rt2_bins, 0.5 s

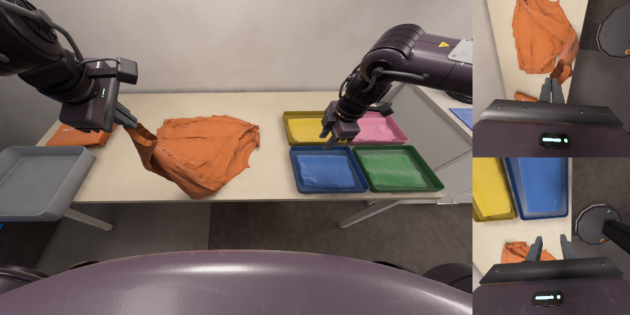R 488 -301 304, 9 0 -100, -100 0 -9, 36. L 405 225 472, 37 0 -93, -93 0 -37, 3. Base. Head 0 55. Camera 127 -12 731, 57 1 -82, 0 -100 -1

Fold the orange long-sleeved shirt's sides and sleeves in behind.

0 128 128 117 128 128 128 171 128 127 116 128 128 128 242 128 128 128 128 128
